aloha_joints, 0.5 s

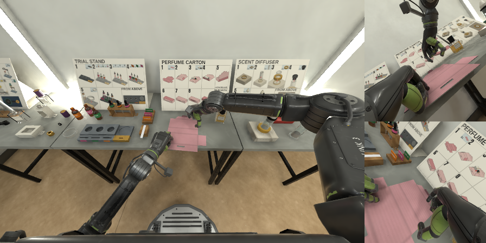R joints 91 32 -105 95 65 -47 52, 539 -58 53, -7 7 -100, 91 42 -3, 38, tips 14 11 114, 15 83 115, 6 44 74, -10 40 66, -21 39 60. L joints -3 20 -29 120 -9 -30 27, 457 55 9, 59 -30 -75, -71 26 -66, 0, tips 22 -44 80, 17 -51 125, 6 -43 74, -10 -40 66, -22 -39 60. Torso joints 328. Base. Camera 98 0 536, 68 0 -74, 0 -100 0
[-0.061, 0.346, -0.509, 2.086, -0.150, -0.526, 0.480, 0.00, 0.022, -0.044, 0.080, 0.017, -0.051, 0.125, 0.006, -0.043, 0.074, -0.010, -0.040, 0.066, -0.022, -0.039, 0.060, 1.580, 0.562, -1.831, 1.663, 1.131, -0.819, 0.916, 0.39, 0.014, 0.011, 0.114, 0.015, 0.083, 0.115, 0.006, 0.044, 0.074, -0.010, 0.040, 0.066, -0.021, 0.039, 0.060, 0.328, 0.000, 0.000, 0.000]

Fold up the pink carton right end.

[-0.059, 0.342, -0.511, 2.061, -0.153, -0.524, 0.478, 0.00, 0.022, -0.045, 0.081, 0.016, -0.054, 0.125, 0.006, -0.043, 0.074, -0.010, -0.040, 0.066, -0.022, -0.039, 0.060, 1.491, 0.849, -1.885, 1.942, 0.843, -0.621, 0.795, 0.39, 0.014, 0.011, 0.114, 0.015, 0.083, 0.115, 0.006, 0.044, 0.074, -0.010, 0.041, 0.066, -0.021, 0.039, 0.060, 0.328, 0.000, 0.000, 0.000]
